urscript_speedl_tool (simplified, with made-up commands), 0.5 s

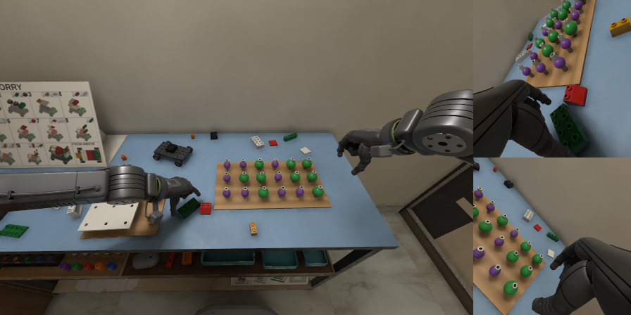R 270 324 299, 1 100 0, -17 1 98, 30, tips 13 10 105, 12 69 105, 5 36 63, -8 34 55, -18 33 50. L -151 484 279, 0 100 0, -69 0 -72, 54, tips 13 6 105, 13 -84 105, 5 -37 63, -8 -34 56, -17 -33 50. Base. Head 0 46. Camera 521, 0 72 70, 100 0 0

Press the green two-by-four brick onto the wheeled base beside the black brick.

right: speedl(in_tool([0.000, 0.000, 0.000, 0.00, 0.00, 0.00]), a=5)
right: rq_move(159)
right: set_thumb([0.000, 0.000, 0.000])
right: set_index([0.000, 0.000, 0.000])
right: set_middle([0.000, 0.000, 0.000])
right: set_ring([0.000, 0.000, 0.000])
right: set_little([0.000, 0.000, 0.000])
left: speedl(in_tool([0.000, -0.001, 0.022, 0.00, 0.00, 0.00]), a=5)
left: rq_move(83)
left: set_thumb([0.000, 0.000, 0.000])
left: set_index([0.000, 0.000, 0.000])
left: set_middle([0.000, 0.000, 0.000])
left: set_ring([0.000, 0.000, 0.000])
left: set_little([0.000, 0.000, 0.000])
set_base([0.000, 0.000, 0.000])
set_head([0.00, 0.00])
